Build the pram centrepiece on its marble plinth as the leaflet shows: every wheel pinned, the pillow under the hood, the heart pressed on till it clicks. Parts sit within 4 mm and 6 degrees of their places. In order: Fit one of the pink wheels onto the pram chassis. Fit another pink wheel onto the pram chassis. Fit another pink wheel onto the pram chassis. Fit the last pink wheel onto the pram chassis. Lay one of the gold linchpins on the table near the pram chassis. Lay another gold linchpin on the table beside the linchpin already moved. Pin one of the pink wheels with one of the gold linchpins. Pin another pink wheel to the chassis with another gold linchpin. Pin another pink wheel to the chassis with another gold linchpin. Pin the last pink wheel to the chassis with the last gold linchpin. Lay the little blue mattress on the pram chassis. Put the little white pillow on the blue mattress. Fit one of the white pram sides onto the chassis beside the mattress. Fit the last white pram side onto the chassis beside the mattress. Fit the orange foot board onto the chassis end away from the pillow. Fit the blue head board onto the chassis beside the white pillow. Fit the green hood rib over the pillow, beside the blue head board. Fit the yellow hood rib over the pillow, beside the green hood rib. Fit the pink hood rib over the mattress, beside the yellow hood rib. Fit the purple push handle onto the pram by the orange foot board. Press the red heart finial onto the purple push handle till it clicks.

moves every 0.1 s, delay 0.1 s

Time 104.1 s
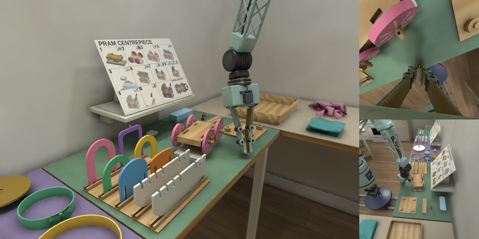C521 R564605463509594468597499525011e581414457

R494500499500528501500
R494500499500528501500
R493501500500528502500
R493501500499528502500
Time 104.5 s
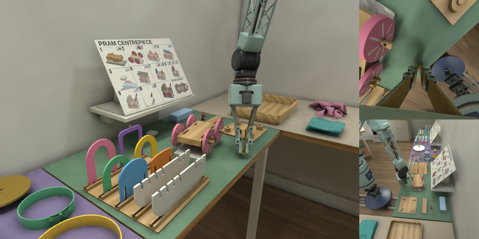C521 R561605462496594467599499484011e586413459

R493500500500528501500
R494500499500528501500
R493500499500528501500
R493500500500527501500
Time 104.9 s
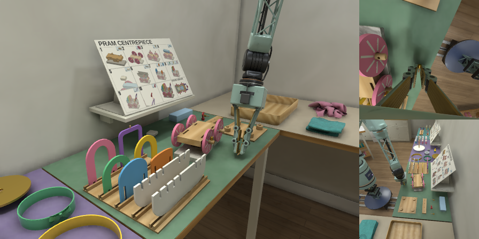C521 R558605462483594472584499446011e590412461

R493500500500526501500
R494500499500525501500
R495500500500523501500
R495500500500521501500
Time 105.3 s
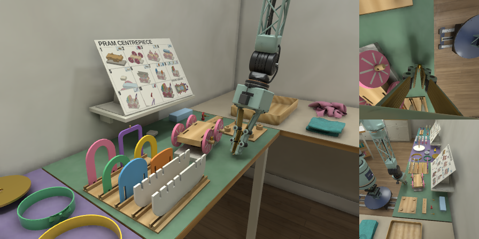C521 R555605462473594480558500418011e591410460

R496502500500516500500
R497503500500511500500
R498506500
R499507500501502500500
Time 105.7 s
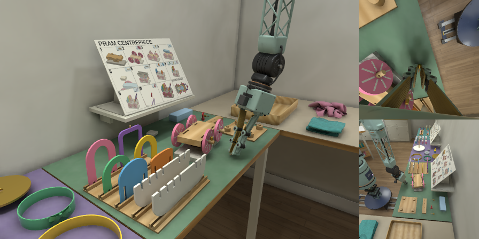C521 R554606462469594486539499408011e590410459

R500505500
hold
hold
hold
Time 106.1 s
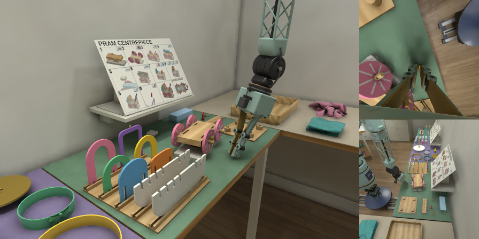C521 R554608462469594487539500408011e589411460

R500500500499500500514
hold
hold
hold
